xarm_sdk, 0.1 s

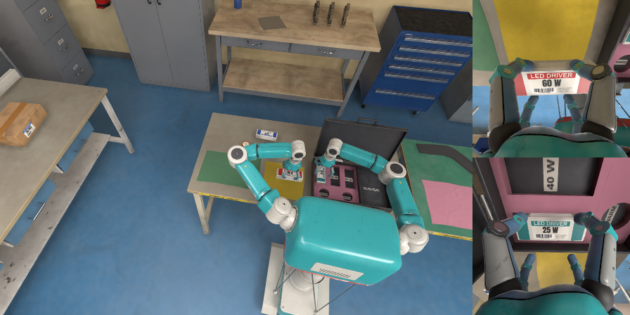R 470 44 78, 1 1 -100, -75 67 0, 92, tips 0 -53 123, 51 0 123, 0 52 123, -51 0 123. L 350 235 151, 0 0 -100, 75 -66 0, 72, tips 0 45 123, 43 0 123, 0 -41 123, -40 0 123. Base. Camera -453 359 1360, 57 12 -82, 22 -97 1
right.set_servo_cartesian([469.9, 43.8, 77.7, 179.9, 0.9, -131.7])
right.set_gripper_position(618)
right.move_thumb(0.0, -53.3, 123.0)
right.move_index(51.4, 0.0, 123.5)
right.move_middle(0.0, 51.7, 123.2)
right.move_ring(-51.0, 0.0, 123.0)
left.set_servo_cartesian([349.9, 235.1, 150.9, -180.0, -0.2, 48.7])
left.set_gripper_position(486)
left.move_thumb(0.0, 44.6, 123.0)
left.move_index(42.5, 0.0, 122.9)
left.move_middle(0.0, -40.8, 122.8)
left.move_ring(-39.7, 0.0, 122.8)
base.move(0.0, 0.0, 0.0)

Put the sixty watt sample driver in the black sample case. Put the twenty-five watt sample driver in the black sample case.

right.set_servo_cartesian([464.3, 15.9, 112.1, 180.1, 0.7, -131.8])
right.set_gripper_position(614)
right.move_thumb(0.0, -52.2, 123.0)
right.move_index(53.0, 0.0, 123.3)
right.move_middle(0.0, 52.3, 123.2)
right.move_ring(-52.2, 0.0, 123.0)
left.set_servo_cartesian([350.3, 234.9, 151.2, -179.9, -0.2, 48.7])
left.set_gripper_position(388)
left.move_thumb(1.0, 31.0, 121.0)
left.move_index(15.5, 2.0, 115.9)
left.move_middle(8.0, -17.9, 116.8)
left.move_ring(-21.6, 2.0, 118.8)
base.move(0.1, 0.0, 0.0)
